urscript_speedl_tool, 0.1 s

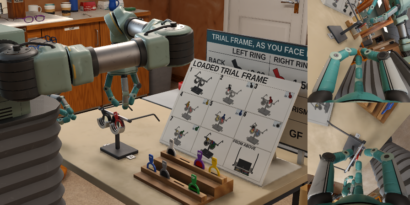R -91 454 1404, 3 100 -3, -76 0 -65, 32, tips 0 -24 146, 21 12 146, -21 12 147. L -274 529 1498, 78 11 -62, 9 -99 -6, 11, tips 0 14 147, 12 -7 146, -12 -7 146. Base. Camera 633, 0 31 95, 100 0 0

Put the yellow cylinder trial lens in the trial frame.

speedl(in_tool([0.128, -0.014, -0.013, 0.00, -0.07, 0.00]), a=5) # right
rq_move(198) # right
set_thumb([0.000, 0.000, 0.000]) # right
set_index([0.000, 0.000, 0.000]) # right
set_middle([0.000, 0.000, 0.000]) # right
speedl(in_tool([-0.001, 0.001, 0.003, 0.00, 0.00, 0.00]), a=5) # left
rq_move(234) # left
set_thumb([0.000, 0.000, 0.000]) # left
set_index([0.000, 0.000, 0.000]) # left
set_middle([0.000, 0.000, 0.000]) # left
set_base([0.000, 0.000, 0.00])
